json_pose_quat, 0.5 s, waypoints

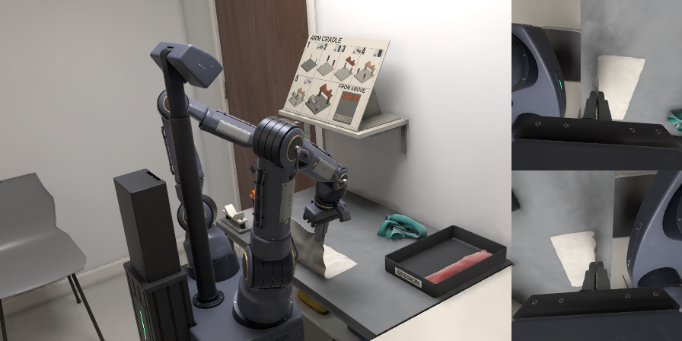R 305 -83 142, -2 31 -95, -100 -1 2, 2. L 306 133 141, -2 -17 -98, 100 1 -2, 2. Base. Camera -540 -1269 913, 46 82 -35, 85 -52 -11
{"right": {"position": [0.305, -0.083, 0.142], "rotation": [0.102, -0.700, 0.697, 0.118], "gripper": 0.002}, "left": {"position": [0.306, 0.133, 0.141], "rotation": [0.054, 0.702, 0.707, -0.069], "gripper": 0.002}, "base": [0.000, 0.000, 0.000]}

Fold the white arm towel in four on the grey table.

{"right": {"position": [0.334, -0.076, 0.126], "rotation": [0.080, -0.696, 0.700, 0.140], "gripper": 0.003}, "left": {"position": [0.337, 0.138, 0.127], "rotation": [0.032, 0.699, 0.708, -0.092], "gripper": 0.003}}
